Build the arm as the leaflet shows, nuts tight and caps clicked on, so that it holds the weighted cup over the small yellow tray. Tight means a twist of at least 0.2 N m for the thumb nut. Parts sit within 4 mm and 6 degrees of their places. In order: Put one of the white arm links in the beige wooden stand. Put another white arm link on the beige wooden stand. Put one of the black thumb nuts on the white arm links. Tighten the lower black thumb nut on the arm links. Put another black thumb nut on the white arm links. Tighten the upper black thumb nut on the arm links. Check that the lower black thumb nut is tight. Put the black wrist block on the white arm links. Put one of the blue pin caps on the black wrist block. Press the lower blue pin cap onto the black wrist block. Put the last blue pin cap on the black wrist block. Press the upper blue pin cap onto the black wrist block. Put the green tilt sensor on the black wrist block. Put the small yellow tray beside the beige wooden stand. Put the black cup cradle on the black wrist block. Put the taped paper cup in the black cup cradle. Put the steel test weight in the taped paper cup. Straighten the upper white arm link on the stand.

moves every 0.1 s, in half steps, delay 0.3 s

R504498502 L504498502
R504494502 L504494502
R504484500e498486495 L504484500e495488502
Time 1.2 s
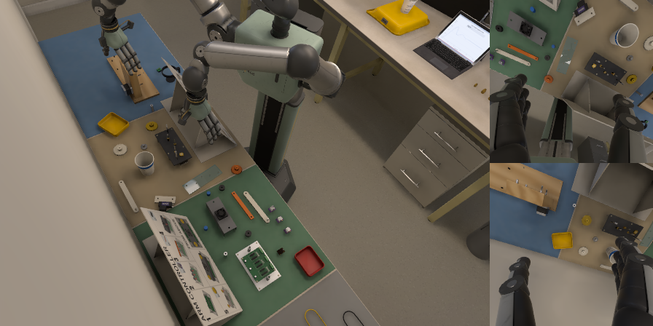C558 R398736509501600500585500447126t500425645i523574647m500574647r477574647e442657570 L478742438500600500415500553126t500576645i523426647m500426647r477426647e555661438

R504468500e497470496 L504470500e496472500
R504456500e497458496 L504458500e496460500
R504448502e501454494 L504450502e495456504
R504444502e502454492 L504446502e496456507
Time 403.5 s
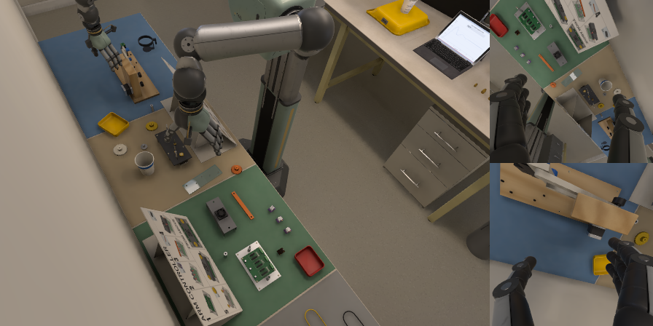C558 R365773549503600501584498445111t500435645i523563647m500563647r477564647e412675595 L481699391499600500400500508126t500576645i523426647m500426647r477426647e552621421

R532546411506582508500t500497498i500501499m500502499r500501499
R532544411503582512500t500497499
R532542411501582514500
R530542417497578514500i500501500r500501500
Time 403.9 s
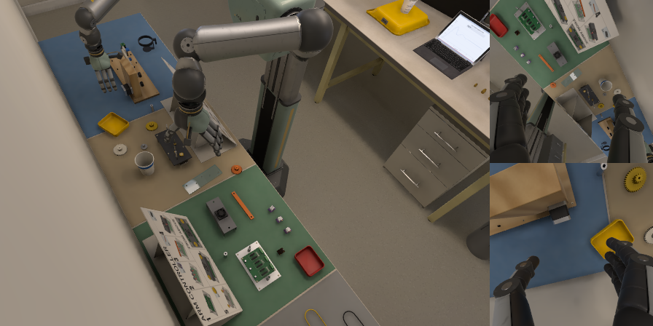C558 R370783526502600503529502404104t500439646i523560647m500560647r477561647e412683577 L481700391500600500400500509126t500576645i523426647m500426647r477426647e551622421

R528544425495570512500
R521552449494550508500
R513568477496526504500
R502566498498508502500
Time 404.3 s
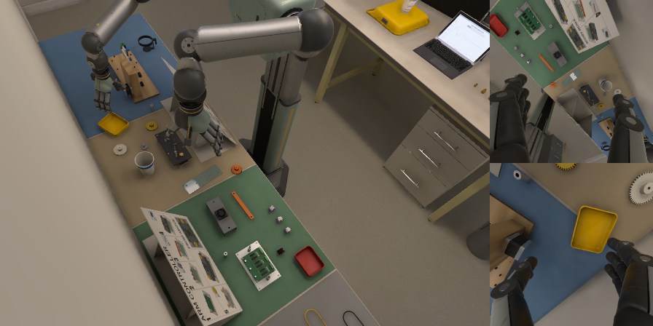C558 R375792509496600506475504403108t500437645i523561646m500562647r477561646e417693560 L482700391499600500400500509126t500576645i523426647m500426647r477426647e552622421

R500552504
R502532504
hold
hold
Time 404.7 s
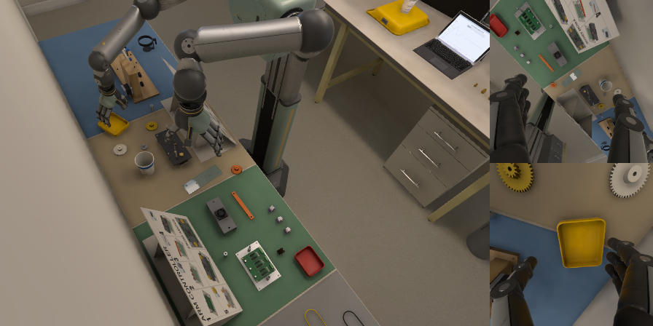C558 R379805499494600505446501416108t500436645i523562647m500562646r477562647e423703550 L482700391499600500400499509126t500576645i523426647m500426647r477426647e552622421

hold
R502498504
hold
hold
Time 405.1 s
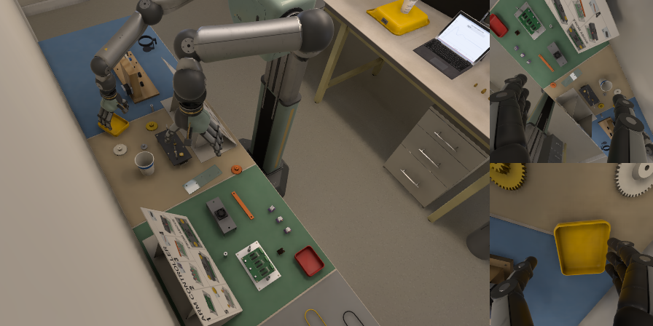C558 R379811499493600504446500416108t500436645i523562647m500562646r477562647e425706548 L482700391499600500400500509126t500576645i523426647m500426647r477426647e552622421

R521484517
R537468530502496504500
R538460538502494506500
R525462523500494506500
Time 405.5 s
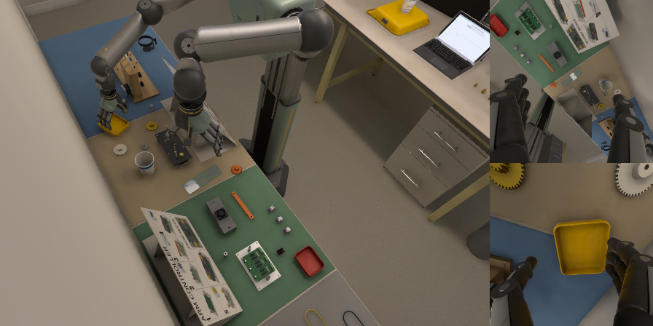C558 R379811499493600504447500416108t500436645i523562647m500562646r477562647e425706548 L482700391499600500400500509126t500576645i523426647m500426647r477426647e551622421

R506466506502494506500
R489480489e503482476
R477496481500500498500e510488454
R471506479498504496500e517496441
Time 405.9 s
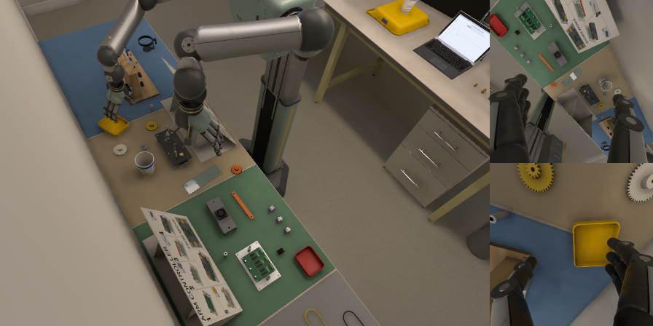C558 R385804504489599504450498414108t500436645i523562647m500562646r477562647e417702563 L482700391499600500400500509126t500576645i523426647m500426647r477426647e552622421

R471508481498504494500e525502433
R473506485498504494500e532508427
R475510487500506496500e546518414
R477514487498504496500e567534401
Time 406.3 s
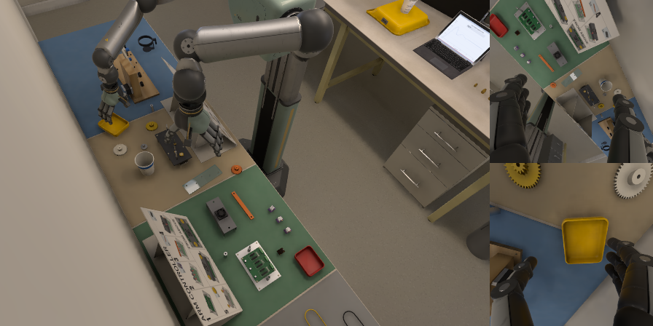C558 R380803501489599505450499414108t500436645i523562647m500562646r477562647e419699556 L481700391500600500400500508126t500576645i523426647m500426647r477426647e551622421

R485522487498502500500e577550410
R492524492498502502500e553542449
R500516500
hold
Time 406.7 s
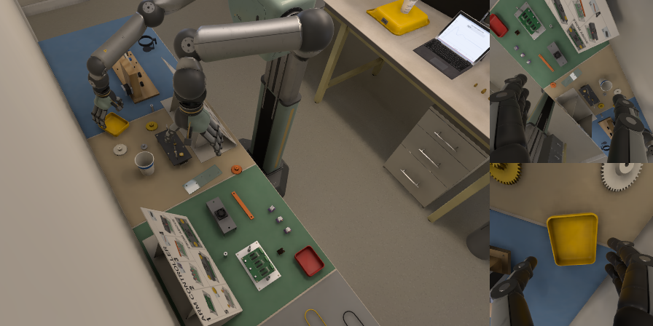C558 R373807497495600504447501415108t500436645i523562647m500562646r477562647e428702540 L482700391499600500400500509126t500576645i523426647m500426647r477426647e552622421

hold
R506498508
hold
R508498506500498500500
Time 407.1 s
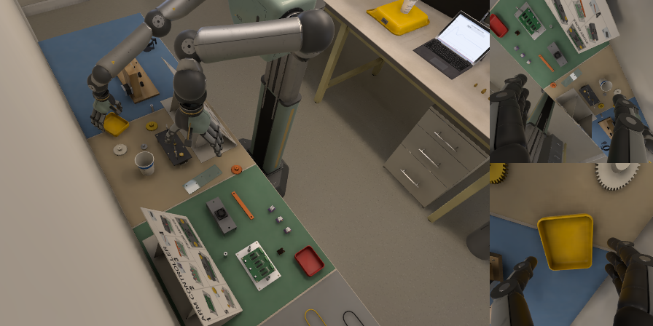C558 R372810495494600504446500416108t500436645i523562647m500562646r477562647e435707533 L482700391499600500400499508126t500576645i523426647m500426647r477426647e552622421

R508506508
R509514510498498500500
R509522510498498500500
R505524510
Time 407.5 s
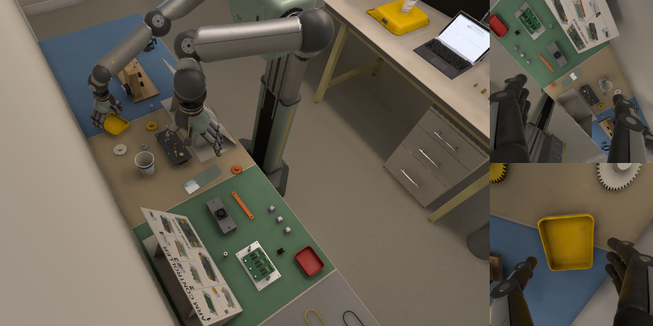C558 R373810495494600504447500415108t500436645i523562647m500562646r477562647e434708533 L482700391499600500400499509126t500576645i523426647m500426647r477426647e551622421

R508526506
R508522506
R508516504
R508510504e510516500
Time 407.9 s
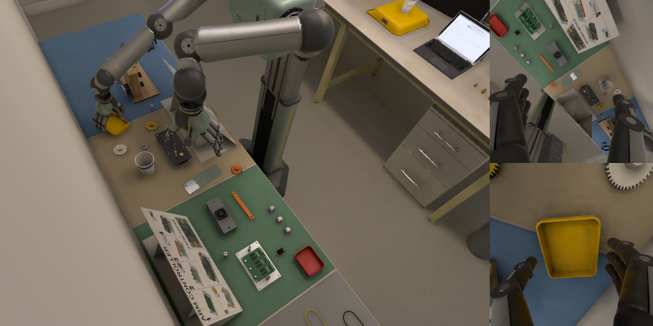C558 R373816496495600504447500415108t500436645i523562647m500562646r477562647e436711534 L482700391499600500400500509126t500576645i523426647m500426647r477426647e551622421

R508502506498500500500e508512500
hold
R504496506
hold
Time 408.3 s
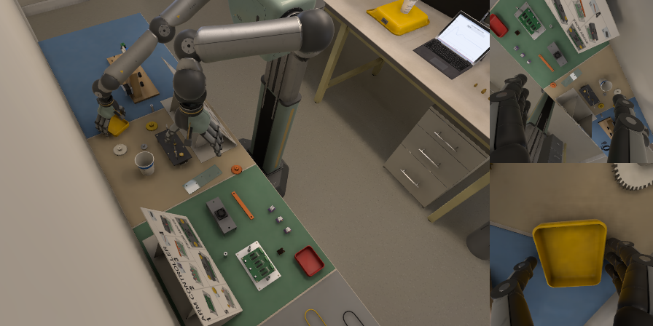C558 R374820496495600504447500415108t500436645i523562647m500562646r477562647e438715534 L482700391499600500400499509126t500576645i523426647m500426647r477426647e551622421

hold
hold
hold
hold
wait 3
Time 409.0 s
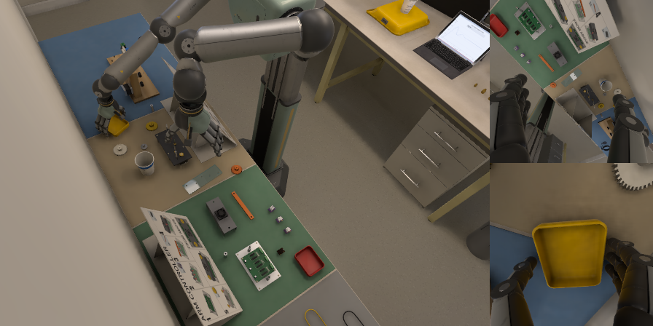C558 R374820496495600503447500415108t500436645i523562647m500562646r477562647e438715534 L482700391499600500400499509126t500576645i523426647m500426647r477426647e551622421

Rt500503500i500498500m500498500r500498500
Rt500506500i500495500m500494500r500495500
Rt500509500i500491500m500491500r500491500
Rt500511500i500489500m500489500r500489500
Ri500488500m500489500r500489500
Rt500502500i500495500m500494500r500495500
Rt500498500i500499500m500499500r500499500
Rt500504501i500499500m500499500r500499500
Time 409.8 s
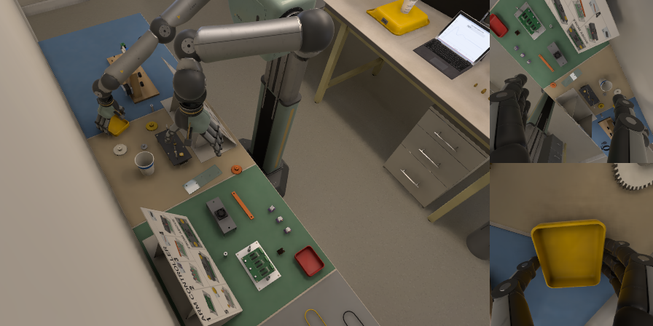C558 R374820496495600503447500415091t500444645i523553646m500553646r477553646e438715534 L482700391499600500400499509126t500576645i523426647m500426647r477426647e552622421

Rt500510502i500497501m500497501r500497501
hold
Rt500514500i500492500m500492500r500492500
Ri500491500m500491500
Rt500512500
hold
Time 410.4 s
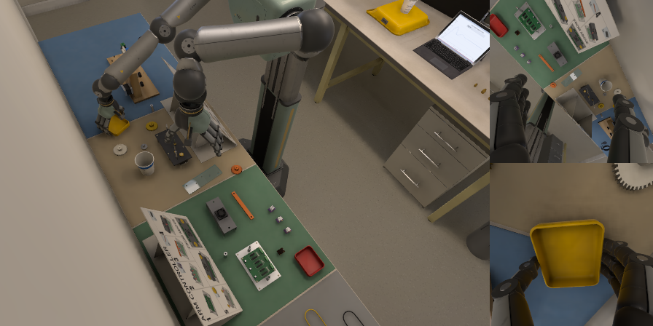C558 R374820496495600503447500415089t500444645i523551647m500551647r477551647e438715534 L482700391499600500400499509126t500576645i523426647m500426647r477426647e551622421

Ri500493500
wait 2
R506490508e490488503
R506480508e478474507
R507464510
R511452513
R513436513
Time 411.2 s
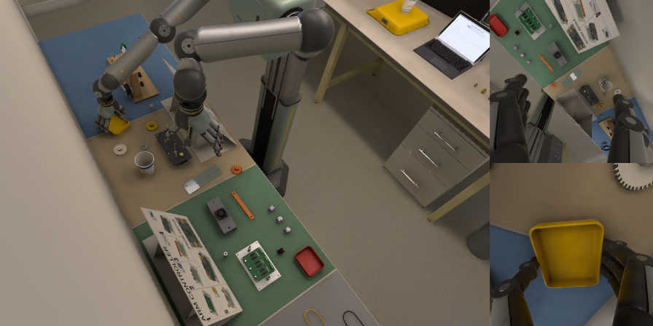C558 R374820496495600503447500415089t500443645i523550647m500550646r477550646e438714534 L482700391499600500400499509126t500576645i523426647m500426647r477426647e552622421

R515434513
R511456511
hold
R506498502
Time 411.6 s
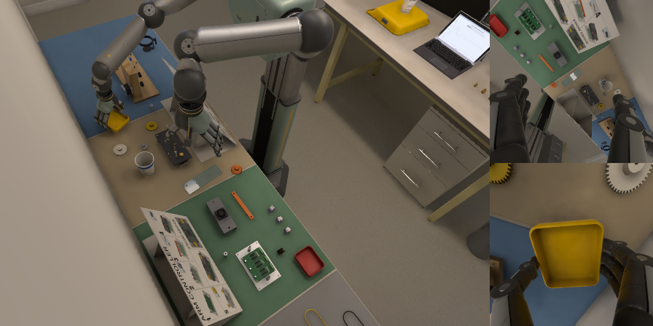C558 R375810497494600503447499415089t500443645i523550647m500550646r477550646e426702543 L482700391499600500400499509126t500576645i523426647m500426647r477426647e551622421

hold
hold
hold
R506498506
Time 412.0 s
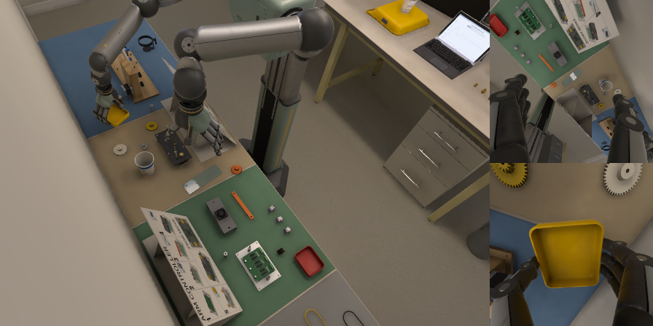C558 R376805498494600503448499415089t500443645i523550647m500550646r477550646e422698548 L482700391499600500400499508126t500576645i523426647m500426647r477426647e551622421

R506498508
hold
hold
hold
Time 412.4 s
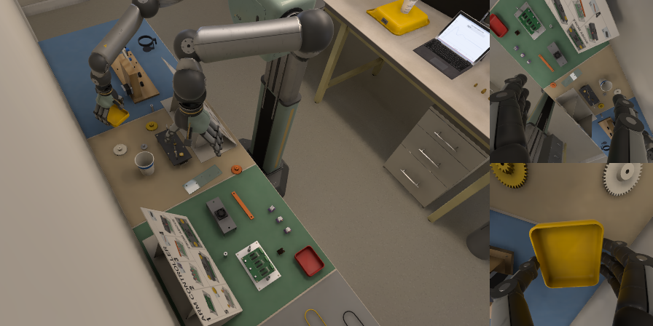C558 R376805498494600503448499415089t500443645i523550647m500550646r477550646e422698548 L482700391500600500400500509126t500576645i523426647m500426647r477426647e552622421

R486468541500472504500
R470436579500442508500
R461428600500430510500
R463440602502428510500
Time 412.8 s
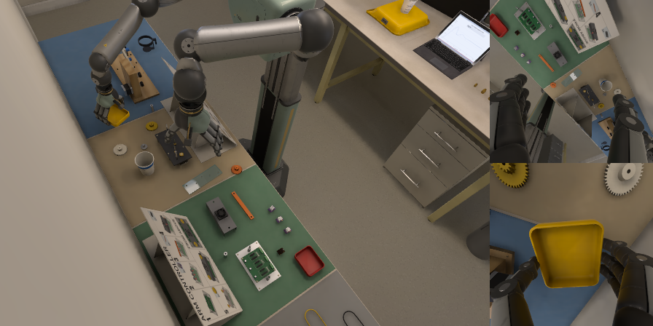C558 R376805499494600503450499413089t500443645i523550647m500550646r477550646e422698548 L482700391499600500400499509126t500576645i523426647m500426647r477426647e551622421

R461450602503426510500
R461460600506424508500
R459472604508422508500
R455480606508420506500e502484582
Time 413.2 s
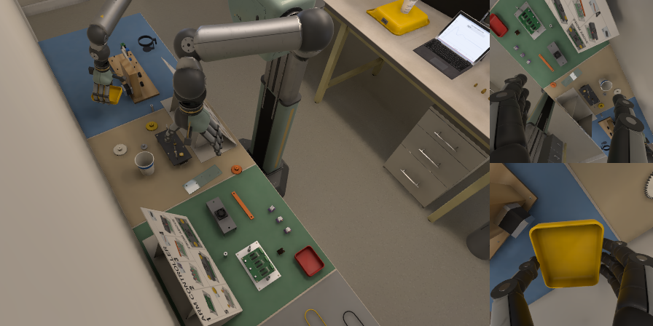C558 R368791519486599498500498400089t500443645i523550647m500550646r477550646e413684574 L481700392499600500400500509126t500576645i523426647m500426647r477426647e552622421

R452486610510422506500e508502573
R452490612510424504500e507508562
R456496610510428504500e509510551
R459500604510434502500e506512532
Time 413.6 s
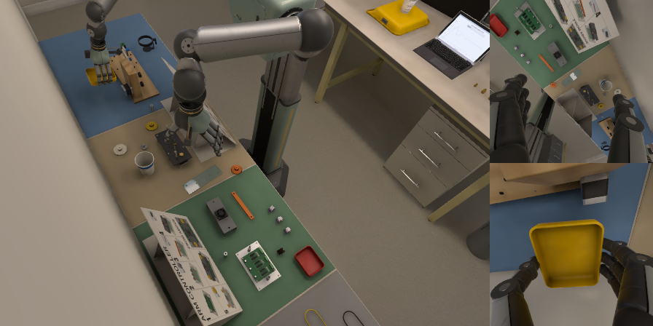C558 R358785542483598493556504417089t500443645i523550647m500550646r477550646e412677595 L481700391500600500400500508126t500576645i523426647m500426647r477426647e551622421

R461506604510436500500e505520518
R460508610510436500500e503526512
R468512613508436498500e502524500
R480518615508436496500e498530490
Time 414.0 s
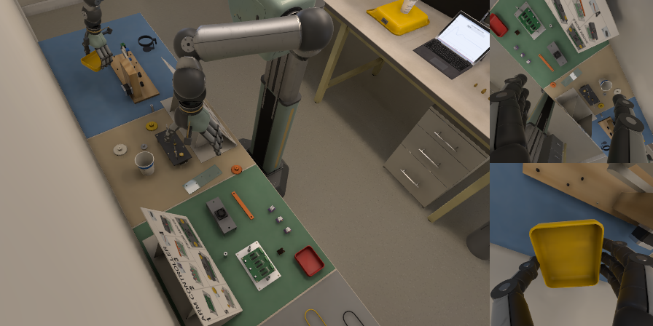C558 R348786565485598491590510457089t500443645i523550647m500550646r477550646e415678607 L481700392500600500400500509126t500576645i523426647m500426647r477426647e551623421

R501526610508434496500e498536494
R525536605508432494500e504536502
R554540579506438492500e509524522
R576544550506448492500
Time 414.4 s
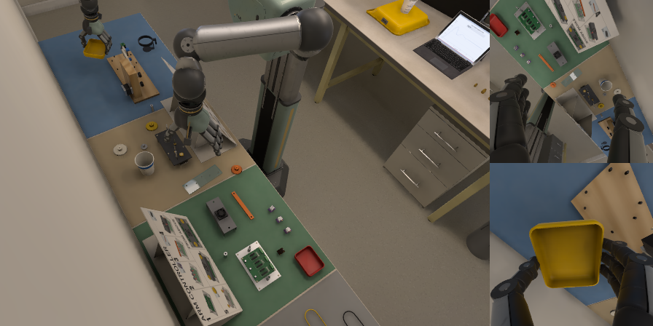C558 R341789590491599491600509504089t500443645i523550647m500550646r477550646e415683609 L481700391500600500400500509126t500576645i523426647m500426647r477426647e551622421

R587546526504458492500
R586546510502468494500
R560544499502480496500e511520519
R529538489
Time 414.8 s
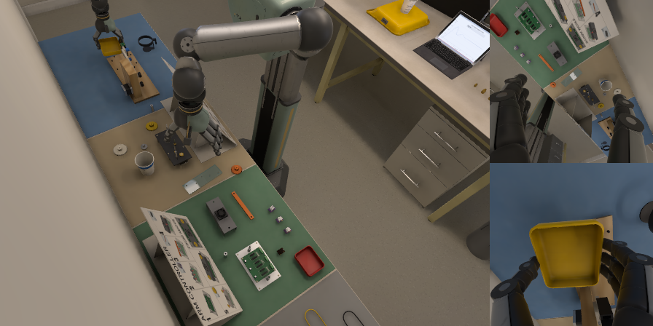C558 R351798604500600493591503542089t500443645i523550647m500550646r477550646e418688616 L481700392500600500400500509126t500576645i523426647m500426647r477426647e551622421

R511522489
hold
hold
hold
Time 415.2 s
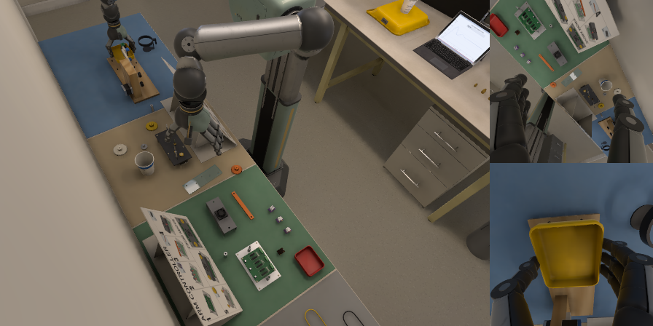C558 R364809604504600495583500556089t500443645i523550647m500550646r477550646e421691621 L481700392500600500400500508126t500576645i523426647m500426647r477426647e551622421

hold
hold
R502496498
R502496494
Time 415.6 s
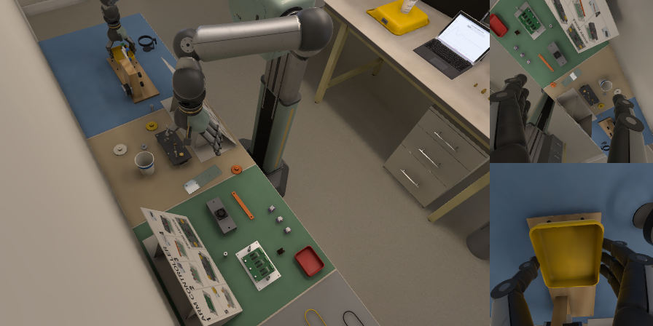C558 R364809604504600495583500556089t500443645i523550647m500550646r477550646e421691621 L481700391500600500400500509126t500576645i523426647m500426647r477426647e551622421

hold
hold
hold
R504504496
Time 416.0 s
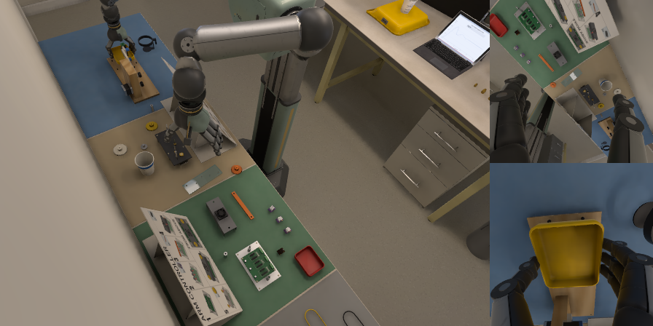C558 R364809603504600495583500556089t500443645i523550647m500550646r477550646e421691621 L481700391500600500400500509126t500576645i523426647m500426647r477426647e551622421

R506514490498500498500
R507520488
R506518490500498498500
R504510492
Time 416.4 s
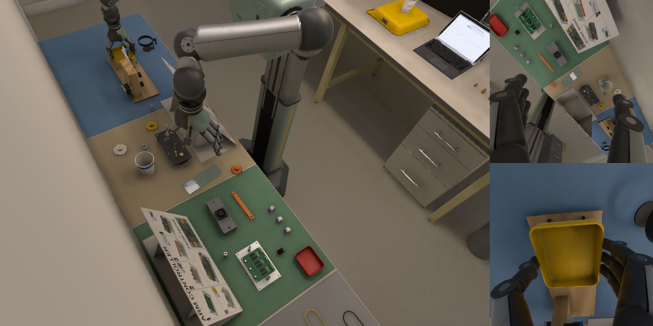C558 R364809603504600495583500556089t500443645i523550647m500550646r477550646e421691621 L481700391500600500400500509126t500576645i523426647m500426647r477426647e551622421

R504500498500500500500
hold
hold
R504498500
